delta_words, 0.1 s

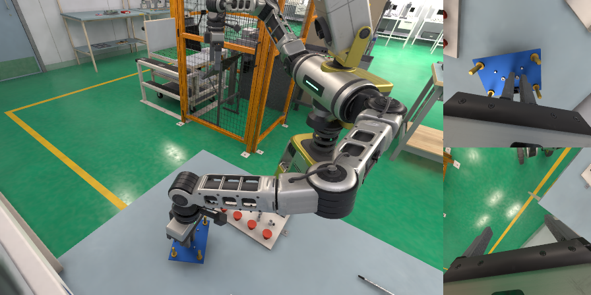R -14 288 952, 0 100 0, 21 0 -98, 110. L -58 582 328, 0 100 0, -46 0 -89, 12. Base. Camera 647, 3 61 79, 100 -6 0

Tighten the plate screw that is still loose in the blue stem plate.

R right 0 L down 1 near 1 tipaway 0 close 12
